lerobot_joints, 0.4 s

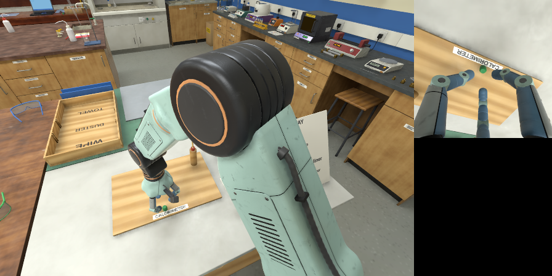R joints -23 27 111 -2 38 -57, 425 180 71, 0 0 -100, 15 99 0, 37, tips 0 -27 147, 23 13 146, -23 13 146. Torso joints 321. Base. Camera 45 177 679, 68 -29 -67, -40 -92 0
{"j1.pos": -22.9, "j2.pos": 27.2, "j3.pos": 111.3, "j4.pos": -2.4, "j5.pos": 37.9, "j6.pos": -56.7, "grip.pos": 26, "thumb_x.pos": 0.0, "thumb_y.pos": -26.8, "thumb_z.pos": 146.8, "index_x.pos": 23.3, "index_y.pos": 13.3, "index_z.pos": 146.5, "middle_x.pos": -22.9, "middle_y.pos": 13.3, "middle_z.pos": 146.5, "t1.pos": 321.4, "forward.pos": 0.0, "left.pos": 0.0, "turn_left.pos": 0.0}

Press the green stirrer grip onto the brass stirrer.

{"j1.pos": -22.8, "j2.pos": 30.4, "j3.pos": 111.8, "j4.pos": -2.6, "j5.pos": 34.1, "j6.pos": -56.5, "grip.pos": 27, "thumb_x.pos": 0.0, "thumb_y.pos": -26.8, "thumb_z.pos": 146.8, "index_x.pos": 23.7, "index_y.pos": 13.4, "index_z.pos": 146.6, "middle_x.pos": -23.1, "middle_y.pos": 13.5, "middle_z.pos": 146.6, "t1.pos": 321.4, "forward.pos": 0.0, "left.pos": 0.0, "turn_left.pos": 0.0}
